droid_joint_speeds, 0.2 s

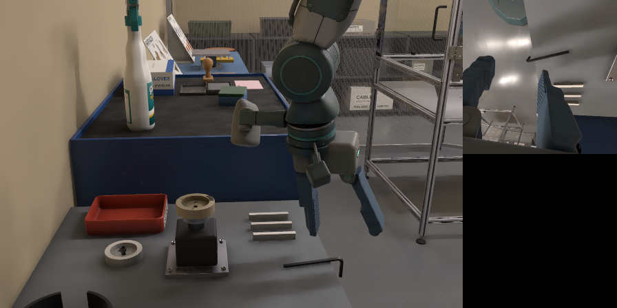R joints 37 31 127 -30 24 91, 341 -293 56, -11 -17 -98, 98 -18 -8, 74. Torso joints 228. Camera 354 342 392, 17 -92 -34, -98 -18 0

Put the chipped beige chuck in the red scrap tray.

[-0.11, -0.06, -0.01, -0.17, -0.05, -1.28, 0.18, 0.000]
